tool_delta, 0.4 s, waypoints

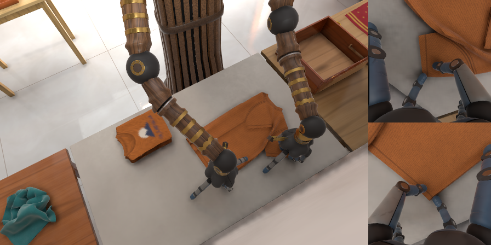R 81 1077 224, 0 100 0, 56 0 -83, 29, tips 0 -24 178, 146 0 158, 0 25 179, -146 0 158. L 396 1077 339, 0 100 0, -61 0 79, 28, tips 0 24 178, 144 0 159, 0 -24 178, -146 0 157. Base. Camera 1855, -7 90 42, 100 7 0

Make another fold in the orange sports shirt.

R500498503500500500492t500504501i501500500m500494500r500500500 L500502503500500500490t500494500i502500498m500505500r500500500 B500500500
